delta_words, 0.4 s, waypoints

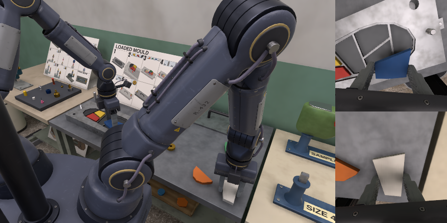R 202 571 452, 0 100 0, 94 0 -34, 44. L -222 519 746, 0 100 1, 54 1 -84, 61. Base. Camera 1391, 1 53 85, 100 -1 0

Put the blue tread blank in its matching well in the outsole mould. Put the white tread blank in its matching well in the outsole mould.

R right 0 ccw 1 close 9 L left 11 down 3 away 18 ccw 10 close 9 B500500500
